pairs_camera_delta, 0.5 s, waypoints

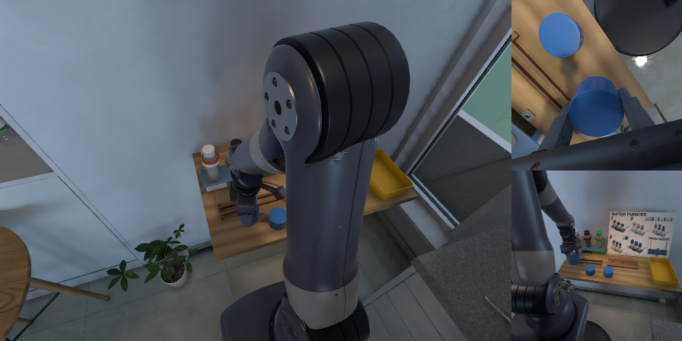R -20 119 709, 0 64 77, -4 76 -64, 57. Base. Head -17 50. Camera 719, 0 -65 -76

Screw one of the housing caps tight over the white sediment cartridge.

position x=-7 y=-78 z=-76 rotation rx=+0.3 ry=-22.2 rz=-26.2 grip=-4 | base forward=+0 left=+0 turn_left=+0.0
